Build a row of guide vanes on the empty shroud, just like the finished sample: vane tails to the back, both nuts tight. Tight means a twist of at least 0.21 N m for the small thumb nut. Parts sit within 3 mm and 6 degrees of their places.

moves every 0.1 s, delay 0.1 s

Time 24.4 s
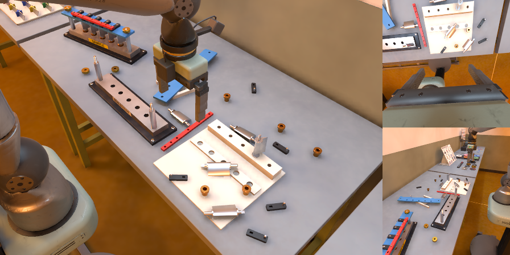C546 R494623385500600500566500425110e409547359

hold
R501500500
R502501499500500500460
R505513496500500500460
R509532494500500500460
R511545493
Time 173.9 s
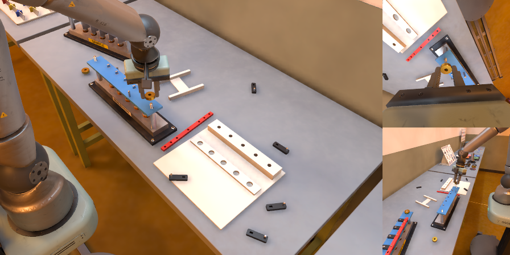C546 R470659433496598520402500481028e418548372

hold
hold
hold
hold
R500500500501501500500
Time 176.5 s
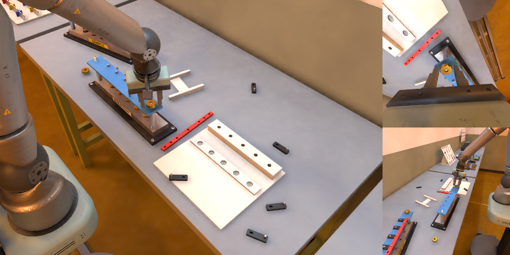C546 R470666433497598521402501482038e420549376

R500502499491500499500
R501503499487500498500
R501503499486500498500
R501502499490500498500
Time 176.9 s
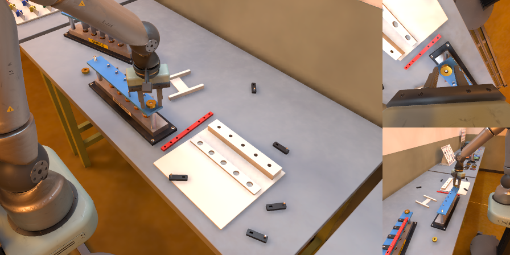C546 R470666432498600507402500482038e420549380

hold
R500500499499500499500
hold
hold
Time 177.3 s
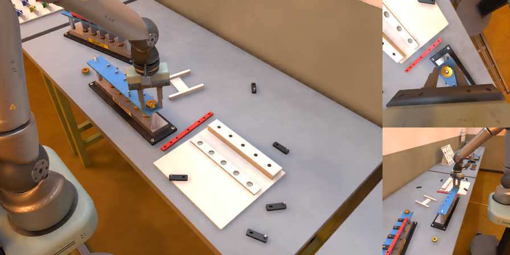C546 R470667432500600500402500482038e420550383

R499500500500477501500
R499500500500454501500
R500500500500447500500
R500500500500446500500
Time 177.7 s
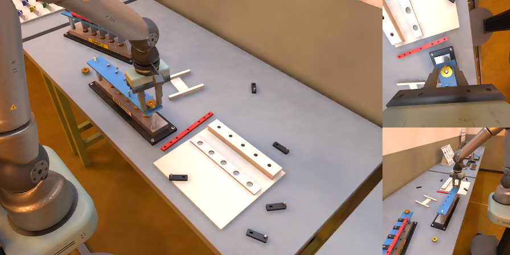C546 R470667432500600500420500441038e421550383

R500500500500446500500
R500500500500446500500
R500500500500446500500
R500500500500446500500
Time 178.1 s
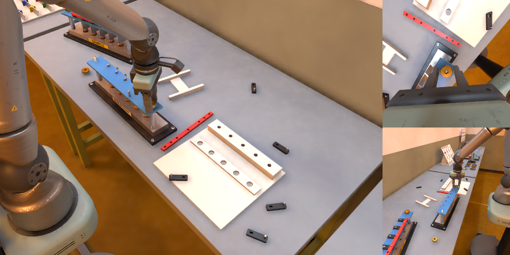C546 R470667432500600500490500400038e422550382

R500500500500447500500
R500500500500447500500
R500500500500446500500
R500500500500446500500
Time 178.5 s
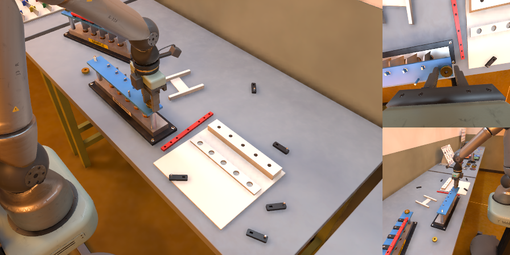C546 R470667432500600500567500426038e424550381

R500500500500446500500
R500500500500447500500
R500500500500447500500
R500500500500446499500
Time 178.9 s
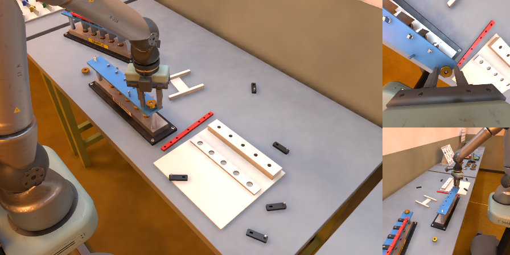C546 R470667432500600500600500499038e425550380

R500500500500446499500
R500500500500446500500
R500501500500446500500
R500500500500447500500
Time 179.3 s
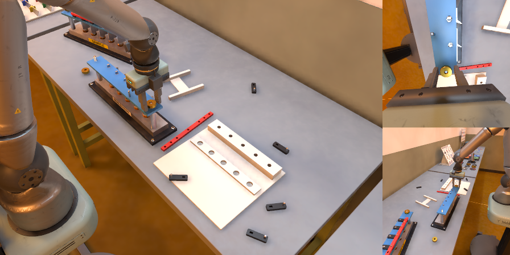C546 R470667432500600500567500574038e426550379

R500500500500447500500
R500500500500446500500
R500500500500446500500
R500500500500450500500
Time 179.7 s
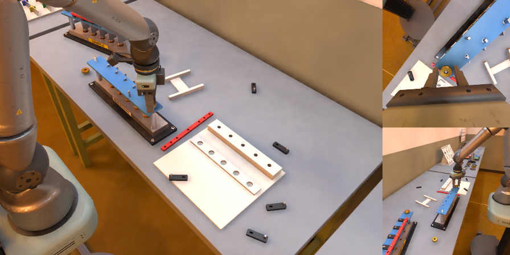C546 R470667432500600500490500600038e427550378

R500500500500470500500
R500500500500490500500
hold
R500500500500500500462
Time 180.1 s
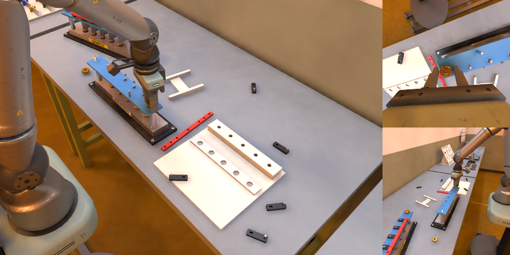C546 R470667432500600500454500589038e428550377

hold
hold
hold
R500500500500504500500
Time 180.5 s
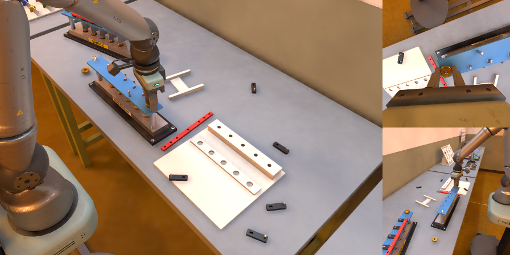C546 R470667432500600500454500589029e428550377

R500500500500523500500
R500500500500544500500
R500500500500552500500
R500500501500553500500
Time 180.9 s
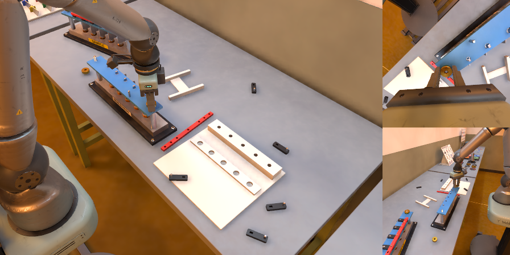C546 R470667432500600500498500600029e427550377

R500500501500553500500
R500500501500553500500
R500500501500553500500
R500500501500554500500
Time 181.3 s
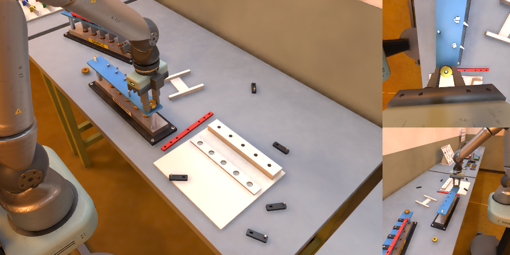C546 R470667432500600500572500570029e426550378

R500500501500554500500
R500500501500553500500
R500500501500553500500
R500500501500553500500
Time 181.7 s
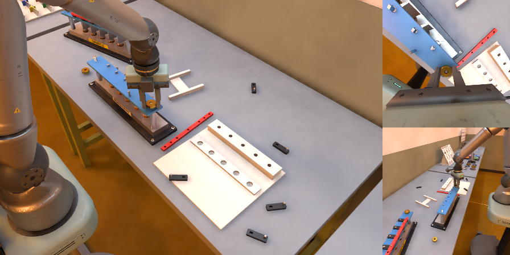C546 R470667432500600500599500484029e425550380

R500500501500553500500
R500500501500554500500
R500499501500554500500
R500499501500553500500
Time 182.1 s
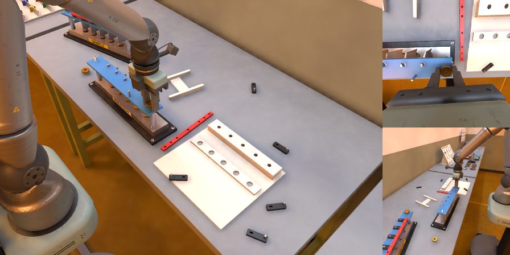C546 R470667432500600500563500422029e424550380

R501499501500553500500
R501499501500553500500
R501499501500553500500
R501499501500553500500
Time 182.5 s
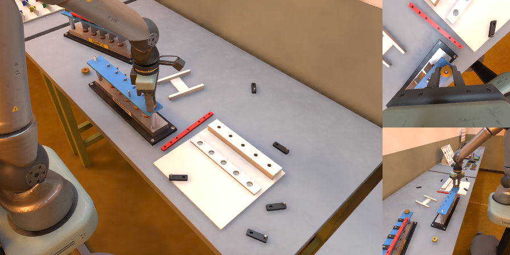C546 R470667432499600500486500401029e423550381

R501499501500554499500
R501499501500554500500e494501504
R500499500500553500500
R500499500500553499500
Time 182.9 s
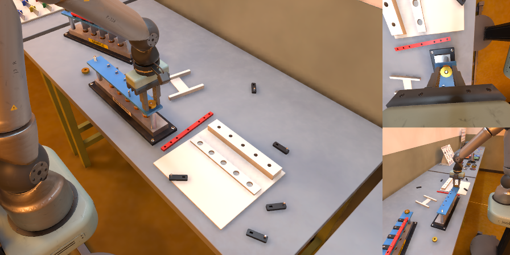C546 R470667432500600500412500452029e421550383

R500499500500554500500
R500499500500550500500
R500499500500530500500
R500499500500510500500
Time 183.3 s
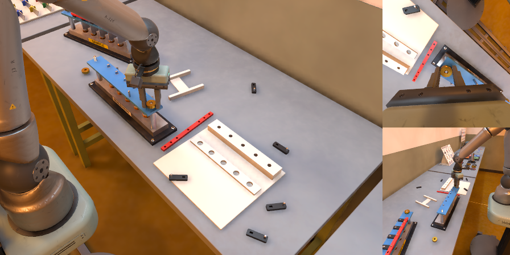C546 R470667432500600500402500518029e420550384

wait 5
R500498500
hold
hold
R500498500500500500514
R500498500500500500509
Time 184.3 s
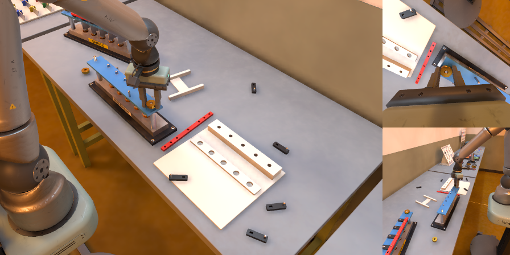C546 R470667432500600500402500519029e420550384

hold
hold
R500500500500487500500
R500500500500465500500
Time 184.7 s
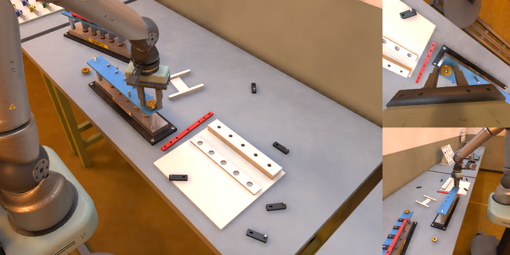C546 R470667432500600500401500516038e420550384

R500500500500451500500
R500500500500447500500
R500500500500447500500
R500500500500446500500
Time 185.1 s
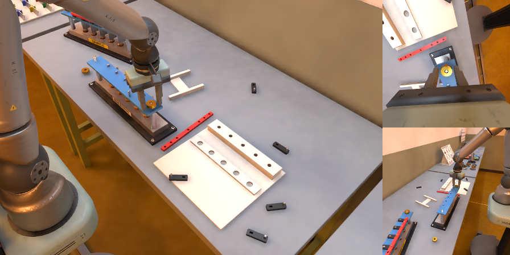C546 R470666432500600500416500446038e421550383

R500500500500446500500
R500500500500446500500
R500501500500446500500
R500501500500447500500
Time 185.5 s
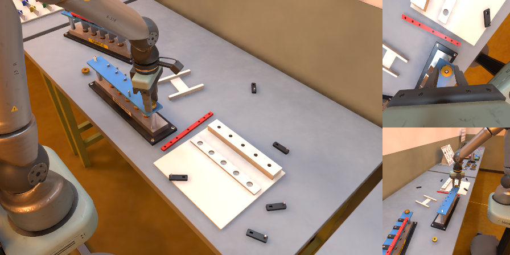C546 R470666432500600500484500401038e422550381

R500500500500447500500
R500499500500446500500
R500500500500446500500
R500500500500446500500
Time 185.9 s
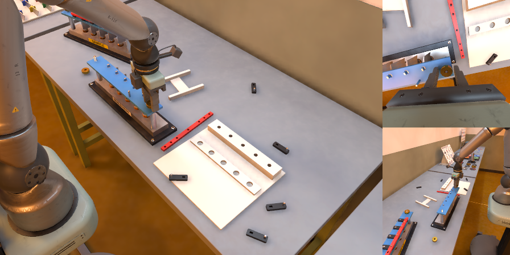C546 R470666432500600500562500422038e423550380

R500500500500446500500
R500500500500447500500
R500500500500447500500
R500500500500446499500
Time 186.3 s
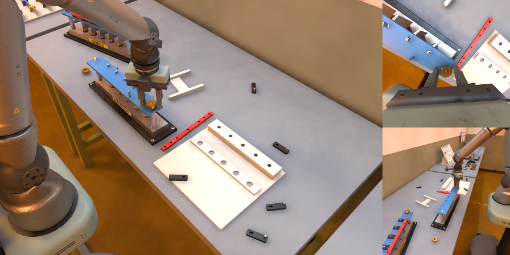C546 R470667432500600500600500493038e425550379

R500500500500446499500
R500500500500447500500
R500500500500446500500
R500500500500446500500
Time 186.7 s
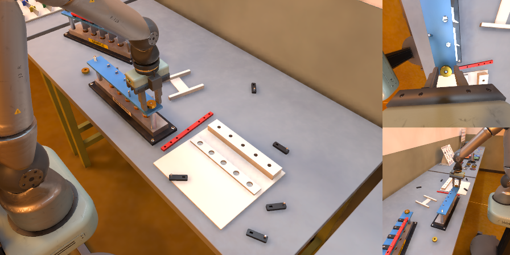C546 R470667432500600500572500569038e426550378

R500500500500446500500
R500500500500447500500
R500500500500447500500
R500500500500446500500
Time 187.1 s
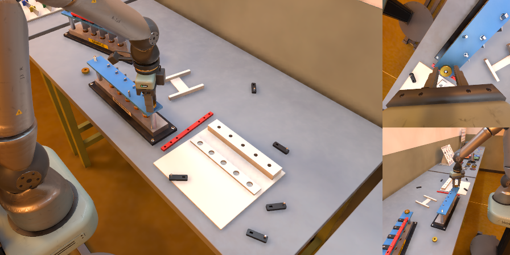C546 R470667432500600500497500600038e427550378

R500500500500458500500
R500500500500481500500
hold
hold
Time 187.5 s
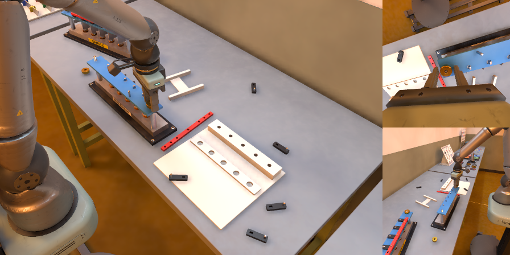C546 R470667432500600500450500587038e428550377

R500500500500500500462
hold
hold
hold
R500500500500513500500
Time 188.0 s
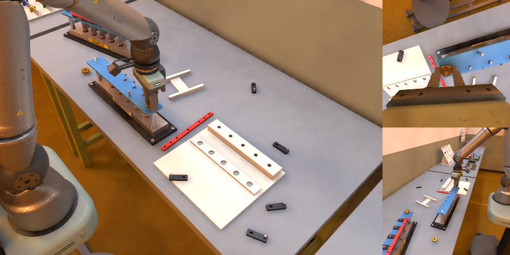C546 R470667432500600500450500587028e428550377

R500500500500535500500
R499500500500549500500
R499500500500552500500
R499500500500553500500
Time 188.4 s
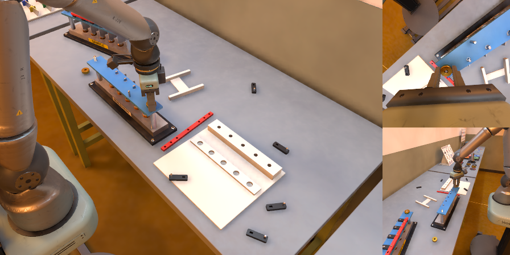C546 R470667432500600500494500600028e427550377

R499500501500553500500
R499500501500553500500
R500500501500554500500
R500500501500554500500
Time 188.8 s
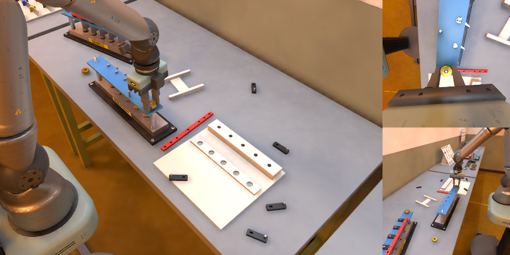C546 R470667432500600500569500572028e426550378

R500500501500553500500
R500500501500553500500
R500500501500553500500
R500499501500553500500
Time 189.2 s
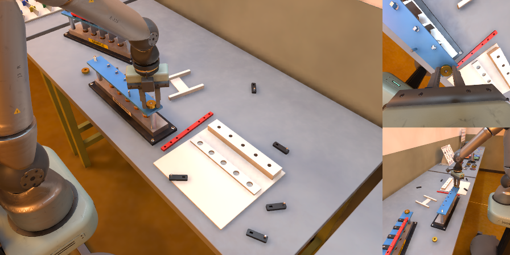C546 R470667432500600500600500498028e425550379

R500499501500554500500
R500499501500554500500
R501499501500553500500
R501499501500553500500
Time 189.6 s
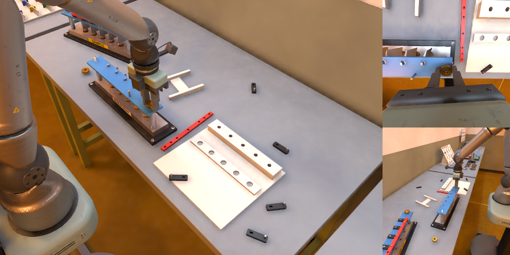C546 R470667432500600500566500425028e424550380

R501499501501553500500
R501499501500554500500e494500504
R501499501500554500500
R501499501500553499500
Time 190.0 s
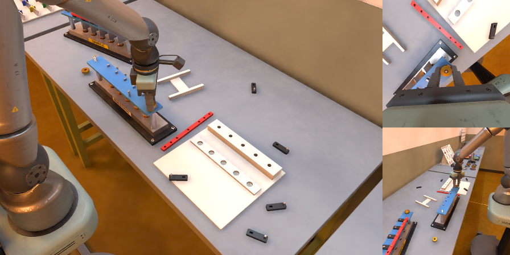C546 R470667432499600500489500401028e422550381

R501499500500553499500
R501499500500553500500
R501499500500553500500
R501499500500553500500
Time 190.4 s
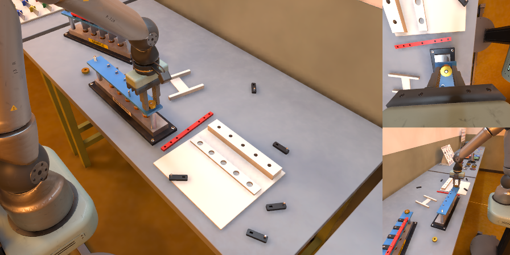C546 R470667432500600500414500449028e421550383

R500499500500554500500
R500499500500541500500
R500499500500519500500
hold
